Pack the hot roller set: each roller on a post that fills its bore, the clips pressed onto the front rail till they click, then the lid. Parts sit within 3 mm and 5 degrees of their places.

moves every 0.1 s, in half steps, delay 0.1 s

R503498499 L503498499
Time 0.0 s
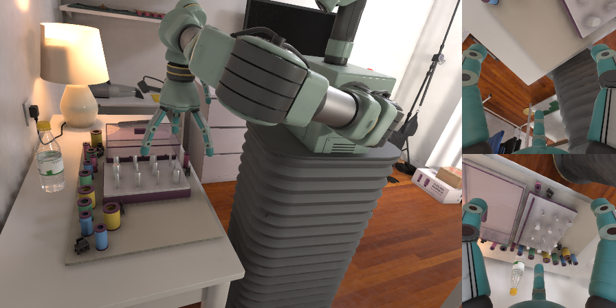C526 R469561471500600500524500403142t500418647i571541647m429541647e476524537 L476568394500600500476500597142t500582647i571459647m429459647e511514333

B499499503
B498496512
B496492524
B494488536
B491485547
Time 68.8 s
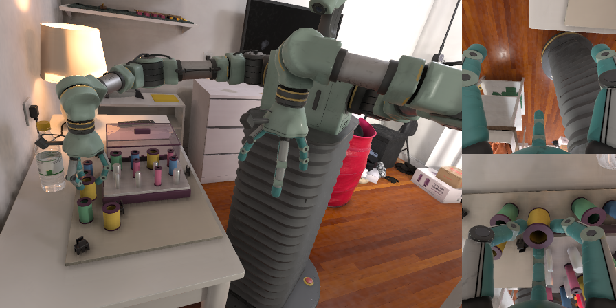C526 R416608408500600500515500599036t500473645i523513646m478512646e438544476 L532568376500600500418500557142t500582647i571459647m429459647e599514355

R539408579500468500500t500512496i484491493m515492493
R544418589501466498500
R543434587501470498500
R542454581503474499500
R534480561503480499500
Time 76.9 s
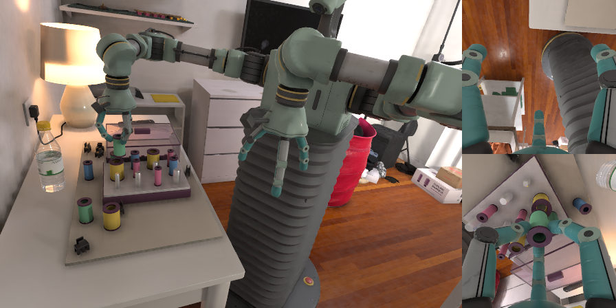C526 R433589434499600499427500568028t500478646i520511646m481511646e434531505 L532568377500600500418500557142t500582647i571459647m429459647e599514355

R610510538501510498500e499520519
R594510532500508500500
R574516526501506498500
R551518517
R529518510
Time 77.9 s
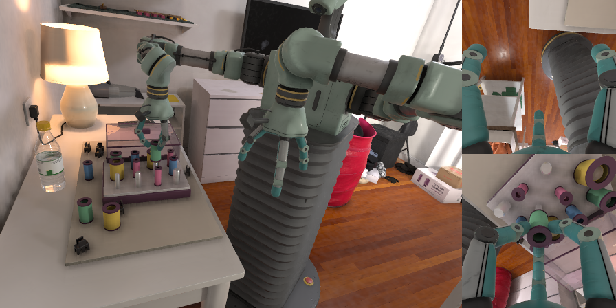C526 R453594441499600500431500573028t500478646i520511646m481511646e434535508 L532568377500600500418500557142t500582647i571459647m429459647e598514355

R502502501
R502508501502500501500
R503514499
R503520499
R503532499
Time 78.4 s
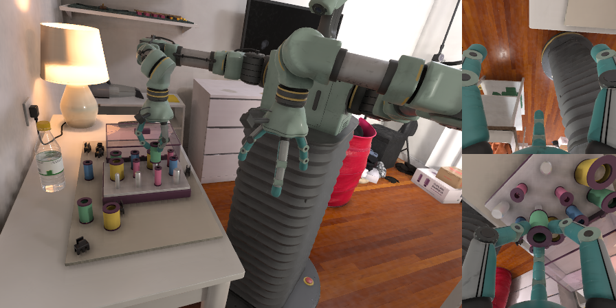C526 R453596441499600501431499573028t500478646i520511646m481511646e434536508 L532568377500600500418500557142t500582647i571459647m429459647e599514355

R503544502
R503552502
R502552501
R503542499
R504530501
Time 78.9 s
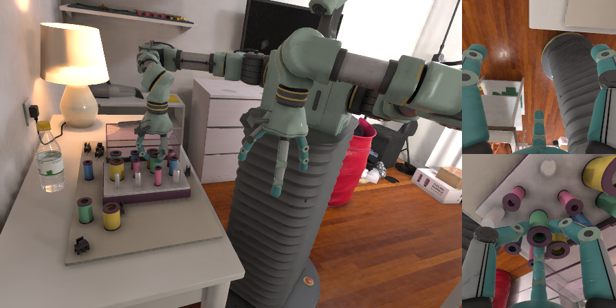C526 R453607441499600501431499573028t500478646i520511646m481511646e434541508 L532568377500600500418500557142t500582647i571459647m429459647e599514355

hold
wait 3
Rt500508496i487493494m513494494
R503496499t500503499i496498498m504498498
R503494499t500499500i501500500m499500500
R503490499t500498500i502501500m498501500
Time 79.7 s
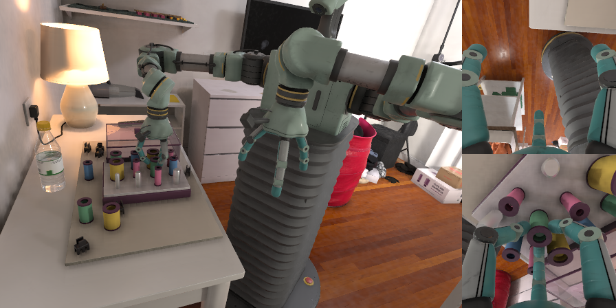C526 R453609441499600501431499573031t500477646i521512646m480512646e434542507 L532568377500600500418500557142t500582647i571459647m429459647e599514355

R502480501t500497500i502501500m498501500
R502466501t500497500i502501500m498502500
R492442502i502501500
R478426500t500498500i501501500m497501500
R442430500499500504500t500498500i501501500m498501500
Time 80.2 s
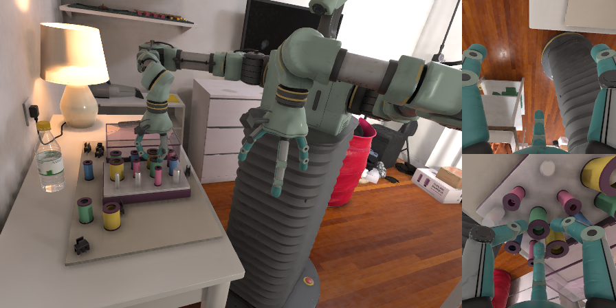C526 R451601441499600500431499573038t500473646i524513646m477514646e434539508 L532568377500600500418500557142t500582647i571459647m429459647e598514355

R409448499500500507500m498501500
R383480498501500510500
R371504498501500510500
R369522498501500510500
R370528500499500512500t500499500
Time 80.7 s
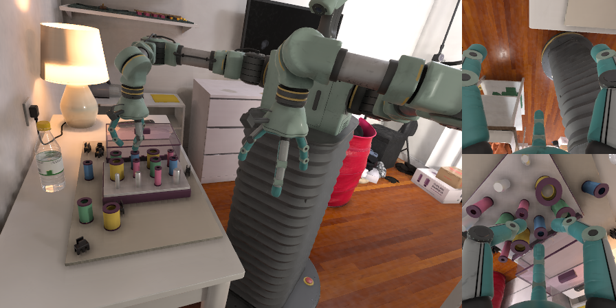C526 R427597440494600500432495573041t500472646i525514646m475514646e434535510 L532568377500600500418500557142t500582647i571459647m429459647e599514355

R373534499499500512500t500499501i501501501
R380538499499498512500
R399542500501498510500
R422544498501500510500
R451544498500500507500
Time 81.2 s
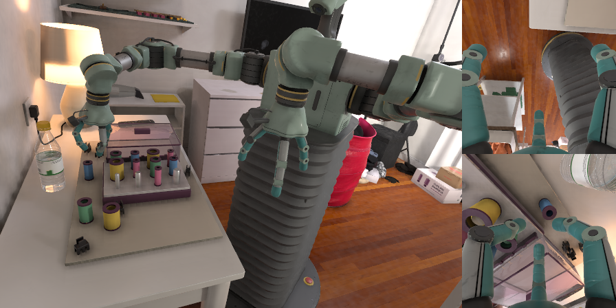C526 R403606440487599501432491572042t500471647i526515647m475514646e433539506 L532568377500600500418500557142t500582647i571459647m429459647e599514355

R475538498
R493524500
hold
hold
R504496501499500502500
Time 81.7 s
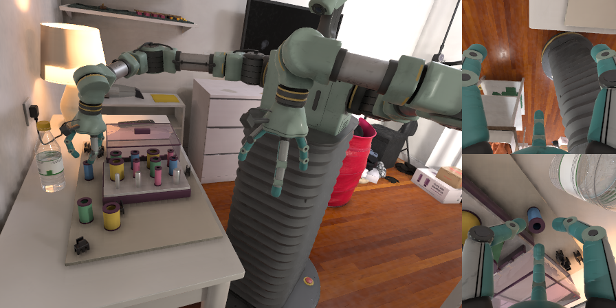C526 R399611440485599501432489572042t500471647i526515647m475514646e434541505 L532568377500600500418500557142t500582647i571459647m429459647e599514355

hold
hold
hold
R503516499
R501534498501500503500
R503542499
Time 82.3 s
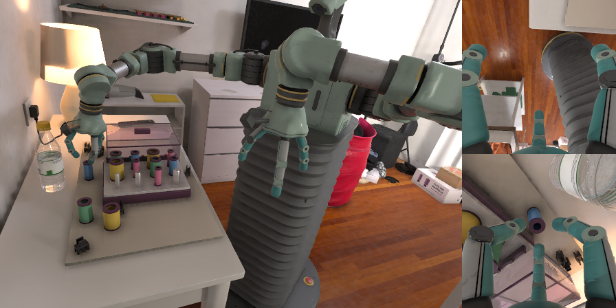C526 R399612440485599500432489573042t500471647i526515647m475514646e434543505 L532568377500600500418500557142t500582647i571459647m429459647e599514355

R502534501
R502518501
hold
hold
hold
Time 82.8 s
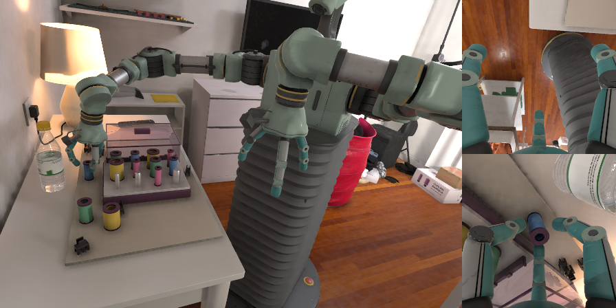C526 R399618439484599501432488572042t500471647i526515647m475514646e434545504 L532568377500600500418500557142t500582647i571459647m429459647e599514355

Rt500505500i495498500m503498500
Rt500513500i489494500m510494500
Rt500512500i489494500
Rt500502499i496498498m502499499
Rt500506497i491495495m508495496
R503498502t500512494i486491492m514492492
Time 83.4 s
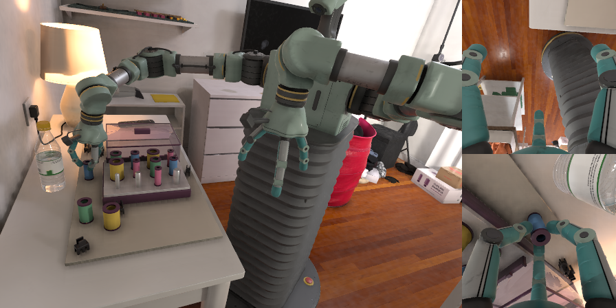C526 R399618439484599501432488572025t500480647i517510647m481511647e434545504 L532568377500600500418500557142t500582647i571459647m429459647e599514355

R503494502t500510496i489493495m513493495
R502478501m512493494
R503456499
R507426497
R514404493i489495495
